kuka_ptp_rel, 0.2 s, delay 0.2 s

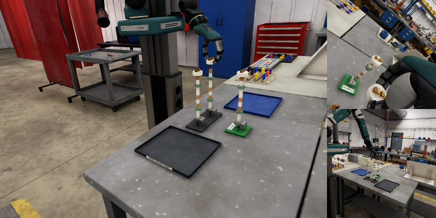R joints -74 38 117 -13 1, 193 520 291, 0 1 -100, 28 96 1, 34, tips 15 22 124, 21 70 125, 5 71 125. Torso joints 877. Base. Camera 969 905 473, -69 -59 -42, -62 78 -8

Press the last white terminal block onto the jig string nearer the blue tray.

PTP_REL {A1 -1.79, A2 -0.40, A3 2.56, A4 -2.36, A5 0.39}
GRIP(18.8)
